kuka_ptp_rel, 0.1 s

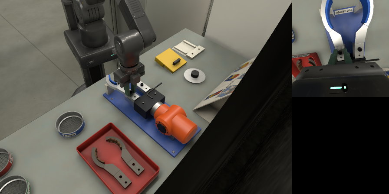R joints -4 39 90 0 51 -7, 546 -32 97, 0 0 -100, -19 98 0, 20. Torso joints 436. Base. Camera 1059 -277 723, -55 34 -76, 51 86 2

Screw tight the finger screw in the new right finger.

PTP_REL {A1 -0.06, A2 0.06, A3 -0.03, A4 0.03, A5 0.01, A6 -11.26}
